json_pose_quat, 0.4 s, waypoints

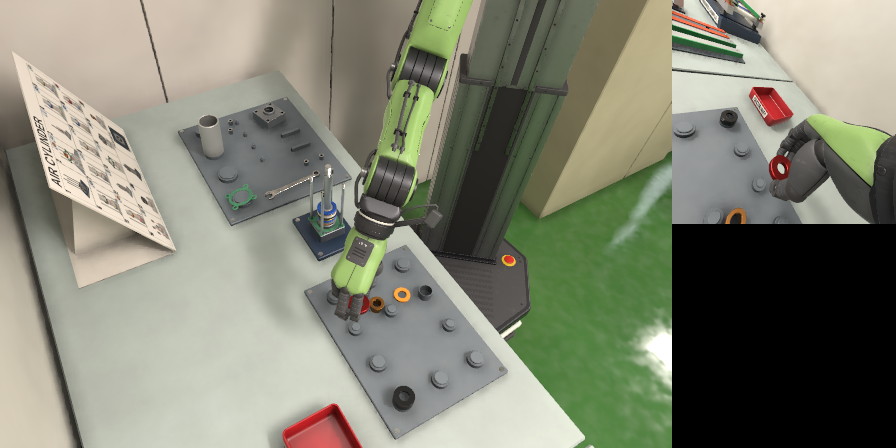R 618 -291 94, 0 0 -100, 94 -35 0, 32, tips 15 22 124, 24 70 125, 6 69 126, -10 41 60. Base. Camera 1102 -274 881, -63 -8 -77, -16 99 3
{"arm": {"position": [0.618, -0.291, 0.094], "rotation": [0.002, 0.821, 0.572, 0.001], "gripper": 0.032, "thumb": [0.015, 0.022, 0.124], "index": [0.024, 0.070, 0.125], "middle": [0.006, 0.069, 0.126], "ring": [-0.010, 0.041, 0.060]}, "base": [0.000, 0.000, 0.000]}

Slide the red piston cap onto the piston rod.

{"arm": {"position": [0.619, -0.290, 0.129], "gripper": 0.017, "thumb": [0.015, 0.027, 0.124], "index": [0.024, 0.067, 0.125], "middle": [0.006, 0.066, 0.124]}}
